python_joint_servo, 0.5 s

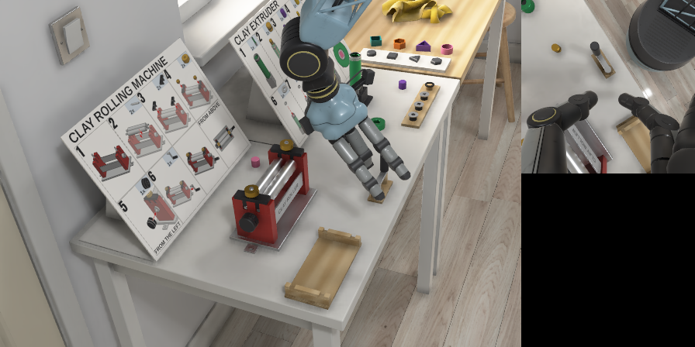R joints 4 42 -11 105 -9 48 -126, 615 -187 135, -30 -17 -94, -49 87 -1, 31, tips 0 -28 175, 30 125 157, 0 26 178, -30 125 157. Torso joints 529. Base. Camera 707 914 917, 7 -80 -59, -100 -1 -9
arm.servo_j([0.070, 0.729, -0.188, 1.838, -0.152, 0.846, -2.192])
arm.gripper.move(0.031)
arm.move_thumb(0.000, -0.028, 0.175)
arm.move_index(0.030, 0.125, 0.157)
arm.move_middle(0.000, 0.026, 0.178)
arm.move_ring(-0.030, 0.125, 0.157)
torso.move(0.529)
base.move(0.000, 0.000, 0.000)

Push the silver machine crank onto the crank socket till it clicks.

arm.servo_j([-0.049, 0.822, -0.263, 1.935, -0.448, 0.754, -2.233])
arm.gripper.move(0.032)
arm.move_thumb(0.000, -0.029, 0.175)
arm.move_middle(0.000, 0.027, 0.177)
